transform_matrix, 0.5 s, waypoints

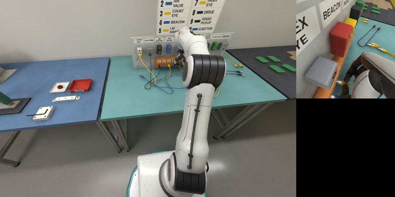R 772 -212 886, 35 27 -90, -4 -95 -30, 0, tips 24 51 154, 27 80 157, 9 64 89, -15 61 79, -31 60 72. Base. Head -8 49. Camera 19 145 1386, 65 -9 -75, -14 -99 0
matrix: 0.935 -0.041 0.352 0.772 -0.144 -0.952 0.270 -0.212 0.324 -0.303 -0.896 0.886; gripper: 0.000; thumb: 0.024 0.051 0.154; index: 0.027 0.080 0.157; middle: 0.009 0.064 0.089; ring: -0.015 0.061 0.079; little: -0.031 0.060 0.072
base: 0.000 0.000 0.000
head: -0.135 0.849

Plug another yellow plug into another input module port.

matrix: 0.935 -0.040 0.353 0.775 -0.143 -0.952 0.270 -0.212 0.325 -0.302 -0.896 0.887; thumb: 0.027 0.068 0.146; index: 0.029 0.063 0.147; ring: -0.014 0.062 0.079; little: -0.030 0.059 0.072
head: -0.133 0.849
